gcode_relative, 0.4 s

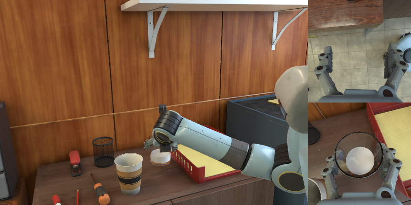R 496 -470 106, 42 -66 -63, -85 -52 -1, 77. L 579 280 141, 30 -32 -90, -78 -62 -4, 104. Camera 155 296 489, 41 -88 -25, -91 -42 -3

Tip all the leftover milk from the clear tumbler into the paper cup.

T1 G91 G1 X16.8 Y29.1 Z77.6 A3.5 B-1.0 C-8.2 S54.7
